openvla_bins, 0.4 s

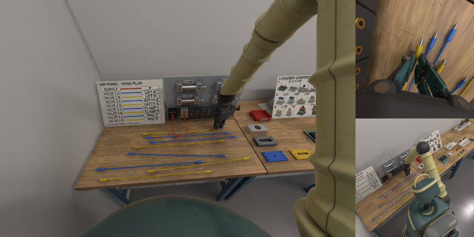R 262 45 765, 6 72 69, 16 68 -72, 12. Head 6 43. Camera 609, 0 -73 -68

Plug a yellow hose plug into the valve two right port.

124 121 120 129 92 90 0 128 128
